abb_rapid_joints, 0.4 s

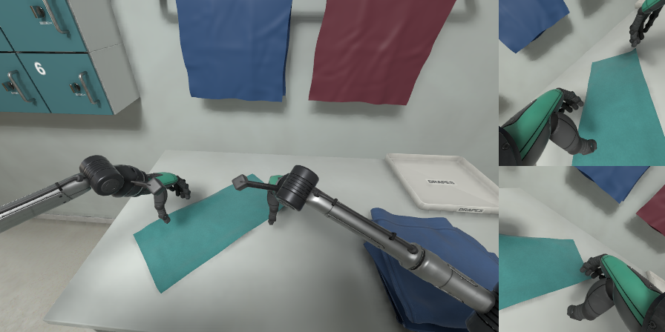R joints 54 25 -61 103 20 -79 64, 539 -7 86, 8 11 -99, 100 0 8, 71, tips 15 4 124, 21 90 126, 4 90 125, -12 91 122, -27 91 109. L joints 43 68 -47 111 60 -50 27, 515 250 89, 1 -12 -99, -97 25 -4, 72, tips 15 -3 124, 21 -90 126, 4 -90 125, -12 -91 122, -27 -92 108. Torso joints 264. Base. Head 6 31. Camera 135 9 531, 79 8 -61, 10 -100 -1
T_ROB_R: MoveAbsJ [53.6,25.0,-61.1,102.6,19.9,-79.0,64.3], vmax, fine, tool0;
T_ROB_R: g_MoveTo 71.3;
T_ROB_R: Set_thumb [14.9,3.8,124.3];
T_ROB_R: Set_index [20.9,89.9,125.7];
T_ROB_R: Set_middle [4.0,90.4,125.3];
T_ROB_R: Set_ring [-12.5,90.8,121.6];
T_ROB_R: Set_little [-27.4,91.1,108.5];
T_ROB_L: MoveAbsJ [43.0,68.0,-47.2,110.8,60.2,-50.4,27.1], vmax, fine, tool0;
T_ROB_L: g_MoveTo 71.8;
T_ROB_L: Set_thumb [15.1,-3.3,124.2];
T_ROB_L: Set_index [20.7,-90.0,125.6];
T_ROB_L: Set_middle [3.8,-90.3,125.4];
T_ROB_L: Set_ring [-12.5,-90.8,121.6];
T_ROB_L: Set_little [-27.2,-92.5,108.0];
Set_torso [264.1];
Set_base [0.0,0.0,0.0];
Set_head [5.7,31.5];

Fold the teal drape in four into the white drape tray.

T_ROB_R: MoveAbsJ [52.2,16.8,-62.6,100.6,11.7,-88.5,76.8], vmax, fine, tool0;
T_ROB_R: Set_thumb [14.9,3.6,124.3];
T_ROB_R: Set_index [20.9,90.1,125.7];
T_ROB_R: Set_middle [4.1,90.0,125.3];
T_ROB_R: Set_ring [-12.4,91.0,121.6];
T_ROB_R: Set_little [-27.7,92.5,108.4];
T_ROB_L: MoveAbsJ [49.7,57.9,-47.5,93.3,80.0,-53.3,-5.3], vmax, fine, tool0;
T_ROB_L: g_MoveTo 72.0;
T_ROB_L: Set_thumb [15.0,-3.5,124.0];
T_ROB_L: Set_index [20.5,-89.3,125.5];
T_ROB_L: Set_middle [3.8,-90.5,125.4];
T_ROB_L: Set_ring [-12.5,-90.5,121.5];
T_ROB_L: Set_little [-27.4,-92.2,108.1];
Set_base [0.1,0.2,0.0];
